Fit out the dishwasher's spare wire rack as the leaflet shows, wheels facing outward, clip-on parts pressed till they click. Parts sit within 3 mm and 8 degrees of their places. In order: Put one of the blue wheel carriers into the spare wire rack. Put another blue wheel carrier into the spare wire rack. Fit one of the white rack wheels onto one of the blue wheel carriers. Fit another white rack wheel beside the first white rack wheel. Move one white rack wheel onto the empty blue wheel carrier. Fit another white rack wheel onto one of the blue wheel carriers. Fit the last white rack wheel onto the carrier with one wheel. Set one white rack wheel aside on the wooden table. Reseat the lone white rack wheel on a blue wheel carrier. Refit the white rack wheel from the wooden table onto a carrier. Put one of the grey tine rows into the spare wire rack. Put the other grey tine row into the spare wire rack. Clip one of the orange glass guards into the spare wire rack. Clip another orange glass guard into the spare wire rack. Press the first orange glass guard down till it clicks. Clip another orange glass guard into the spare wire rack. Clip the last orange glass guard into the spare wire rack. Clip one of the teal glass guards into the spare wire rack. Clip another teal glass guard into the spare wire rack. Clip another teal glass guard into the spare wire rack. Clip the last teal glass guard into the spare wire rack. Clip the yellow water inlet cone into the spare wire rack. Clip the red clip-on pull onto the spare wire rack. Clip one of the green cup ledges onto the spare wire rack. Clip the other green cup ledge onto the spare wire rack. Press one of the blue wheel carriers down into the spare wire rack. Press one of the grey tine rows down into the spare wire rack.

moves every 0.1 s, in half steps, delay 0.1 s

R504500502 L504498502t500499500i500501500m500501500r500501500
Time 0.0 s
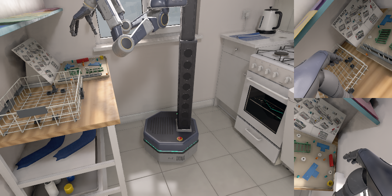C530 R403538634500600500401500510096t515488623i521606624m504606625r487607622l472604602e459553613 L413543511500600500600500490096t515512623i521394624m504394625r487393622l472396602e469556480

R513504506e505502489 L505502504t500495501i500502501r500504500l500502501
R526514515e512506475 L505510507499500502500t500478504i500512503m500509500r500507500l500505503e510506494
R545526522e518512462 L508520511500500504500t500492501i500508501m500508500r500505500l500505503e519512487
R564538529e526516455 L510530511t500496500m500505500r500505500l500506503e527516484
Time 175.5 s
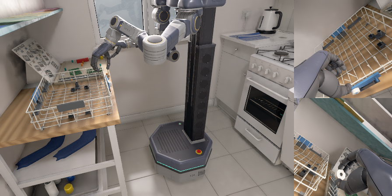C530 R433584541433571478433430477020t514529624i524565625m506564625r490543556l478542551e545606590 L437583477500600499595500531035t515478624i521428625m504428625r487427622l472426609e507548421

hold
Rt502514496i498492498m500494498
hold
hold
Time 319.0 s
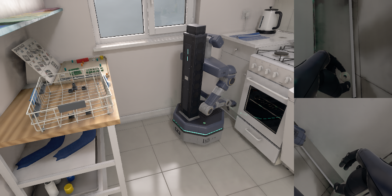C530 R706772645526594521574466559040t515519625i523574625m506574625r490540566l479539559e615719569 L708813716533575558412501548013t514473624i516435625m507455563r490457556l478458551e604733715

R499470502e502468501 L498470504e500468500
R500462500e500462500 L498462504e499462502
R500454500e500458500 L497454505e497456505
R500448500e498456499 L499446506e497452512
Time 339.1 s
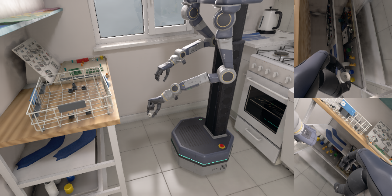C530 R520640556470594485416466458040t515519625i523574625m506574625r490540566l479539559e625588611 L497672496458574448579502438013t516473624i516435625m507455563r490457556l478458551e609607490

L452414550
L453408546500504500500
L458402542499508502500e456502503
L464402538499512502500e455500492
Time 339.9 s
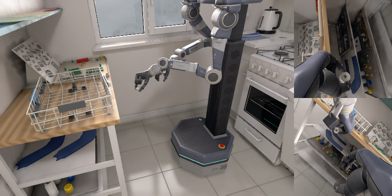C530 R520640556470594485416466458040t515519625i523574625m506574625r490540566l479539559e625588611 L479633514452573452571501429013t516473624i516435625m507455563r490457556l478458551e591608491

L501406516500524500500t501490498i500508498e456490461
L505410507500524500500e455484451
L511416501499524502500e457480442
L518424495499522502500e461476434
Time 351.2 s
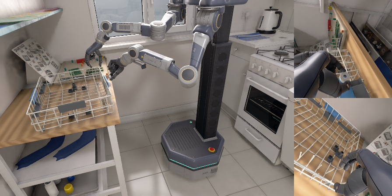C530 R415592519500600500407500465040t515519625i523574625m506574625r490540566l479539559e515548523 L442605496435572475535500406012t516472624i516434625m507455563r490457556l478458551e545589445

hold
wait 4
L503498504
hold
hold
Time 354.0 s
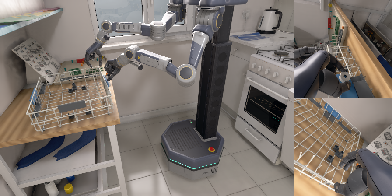C530 R415592520500600500407500465040t515519625i523574625m506574625r490540566l479539559e515548523 L438605493435572475535500406012t516472624i516434625m507455563r490457556l478458551e543587445

hold
hold
L500500500
L496500498
hold
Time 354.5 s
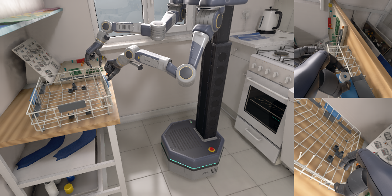C530 R415592520500600500407500464040t515519625i523574625m506574625r490540566l479539559e515548523 L437605493435572475535500406012t516471624i516434625m507455563r490457556l478458551e543587445

L495500497
hold
hold
hold
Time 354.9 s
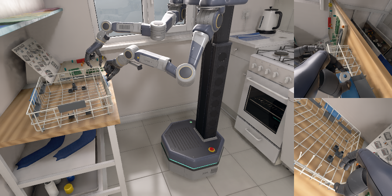C530 R415592520500600500407500464040t515519625i523574625m506574625r490540566l479539559e515548523 L437605493435572475535500406012t517471624i516434625m507455563r490457556l478458551e542586445

Lt499496499i500505499
L500502500t499500500i500501500
L502502501t500502500i500499500
L502500501t500503500i501497500
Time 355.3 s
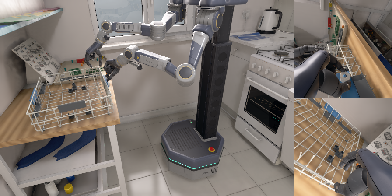C530 R415592520500600500407500465040t515519625i523574625m506574625r490540566l479539559e515548524 L437605493435572475535500407013t517472624i515433625m507455563r490457556l478458551e542586445

L502500501t500504500i501496500
L504500502t499508500i500493500m500501503r500501502l500501501
L510498507t498509500m500501506r500504504l501503503
L519498511t498507500r500501505l500501504
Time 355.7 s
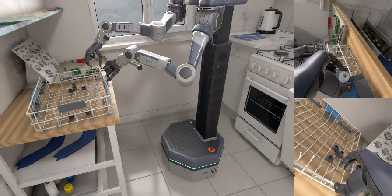C530 R415592519500600500407500465040t515519625i523574625m506574625r490540566l479539559e515548523 L437605493435572475536500407022t517478624i516427625m507455564r490458557l478459551e542586445

L531500515t498502500i499499500m500500506r500501503l500501503
L534502516m500500505r499499505l500499504
L523500511m500501505l501501504
R501500503 Ll501501504
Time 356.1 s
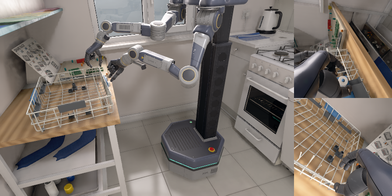C530 R415592519500600500407500464040t515519625i523574625m506574625r490540566l479539559e515548523 L443605496435572475535500406027t515482624i515425625m507456572r490459563l478460556e546589446

Lr500500502
hold
L504498502
L513498495r500501501e508498493
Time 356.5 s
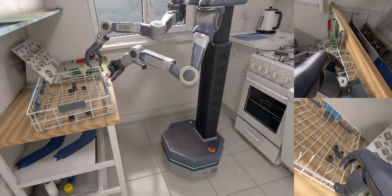C530 R415592520500600500407500465040t515519625i523574625m506574625r490540566l479539559e515548524 L443606496435572475535500407026t515482624i515425625m507457574r490459565l479461559e547590446

L525500485
L537500474
R503498499 L546500464
R508498493 L544496455
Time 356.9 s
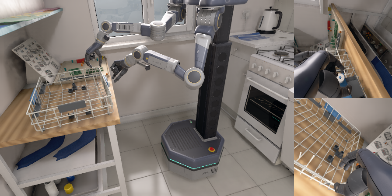C530 R415592520500600500407500465040t515519625i523574625m506574625r490540566l479539559e515548524 L449606491435572475535500406026t515482624i515425625m507457574r490460566l479461559e552591444

R515498483i500501500m500501500 L540496450
R522498473 L536494448
R527498466 L534492448
R531498464 L534492448
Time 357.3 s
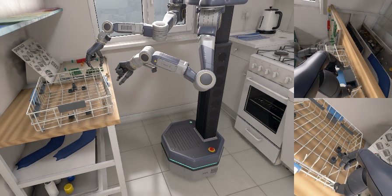C530 R419592515500600500407500464041t515519625i523575625m506575625r490540566l479539559e518548522 L457605480434571476535500406026t515482624i515425625m507457574r490460566l479461559e564594443

R532498462t500499500e528500487 L534492452e537496487
R530500461e526498488 L530492461
R528502460i500501500m500501500e524502492 L521494470
R529504463e523504493 L510498485
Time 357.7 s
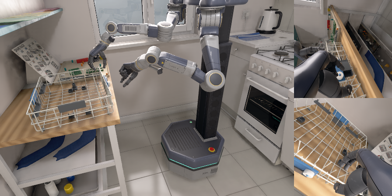C530 R425592506500600500406500465042t515518625i523575625m506575625r490540566l479539559e525549519 L464603470435572476535500406026t515482624i515425625m507457574r490460566l479461559e572594441

R530502466 L504498497
R530500466
R529500463
R526498468
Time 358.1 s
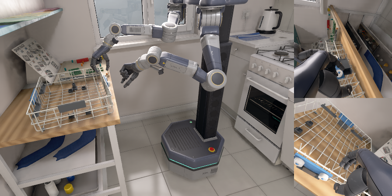C530 R431593497500600500406500465043t515518625i523576625m506576625r490540566l479539559e530550518 L465603469435572475535500406026t515482624i515425625m507457574r490460566l479461559e574593441

R519498478
R511498492
hold
hold
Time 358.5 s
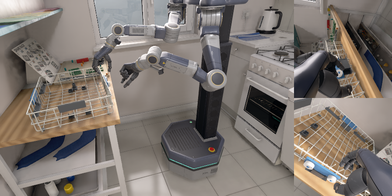C530 R434593493500600500406500465043t515518625i523576625m506576625r490540566l479539559e534551517 L465603468435572475535500406026t515482624i515425625m507457574r490460566l479461559e574593441

hold
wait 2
R501496503
hold
hold
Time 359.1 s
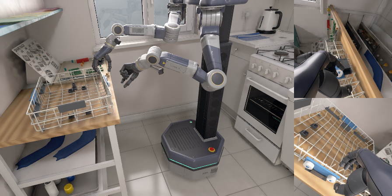C530 R434592493500600500407500465043t515518625i523576625m506576625r490540566l479539559e534551517 L465603469435572475535500406026t515482624i515425625m507457574r490460566l479461559e574593441

hold
R503506504
R504512502t500501500
R503520499t500506500i500498500m500498500r500500499
R503524499t500503500i500497500m500497500r500499500
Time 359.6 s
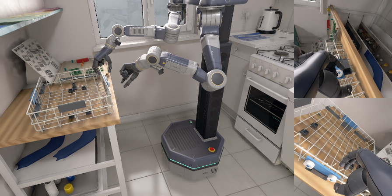C530 R434594493500600500407500465042t515519625i523576625m506576625r490540566l479539559e534551517 L465603469435572475535500406026t515482624i515425625m507457574r490460566l479461559e574593441

R502528501t500503500i500498500m500498500e499508502
R500528500t500507498i500496499m500496499r500500498l500501498
R500522500t500502500i500499500m500499500r500501500l501500500
R503516504t500505499i500497500m500497499r500501499l501500500
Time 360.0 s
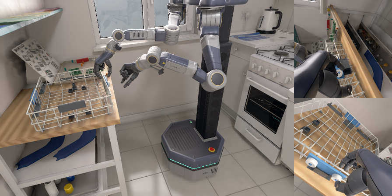C530 R434600492500600500407500464031t515525624i523572625m506572625r490540565l479539558e534554518 L465603469435572475535500406026t515482624i515425625m507457574r490460566l479461559e574593441

R503508504t500499500i500500501m500499500r500500501l500500501
Rt500497500
Rm500501501
hold
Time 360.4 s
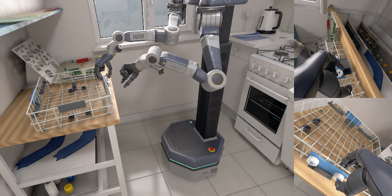C530 R434602492500600500407500464032t515524624i523572626m506571625r490540566l479539559e534555518 L465603469435572475535500406026t515482624i515425625m507457574r490460566l479461559e574593441

Rt500502501i500494500m500497501
Rt500503501i500493500m500495500
Rt500504500i500493499m500494499
Rt500505500i500493500m500494500
Rt500505500i500494500m500495500
